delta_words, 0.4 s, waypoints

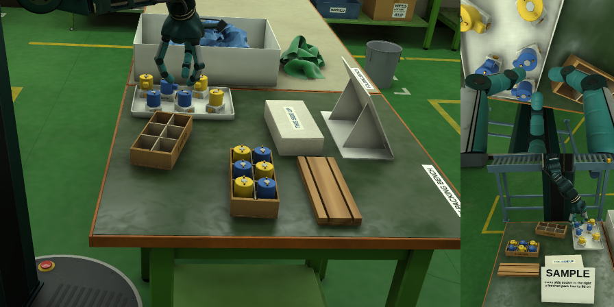R -81 482 1207, 0 100 0, -21 0 -98, 36, tips 0 -26 153, 23 13 153, -23 13 152. Base. Camera 586, 3 49 87, 100 -7 0

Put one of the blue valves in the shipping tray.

R right 6 down 32 away 18 cw 1 open 8t500496500i503502500m497502500
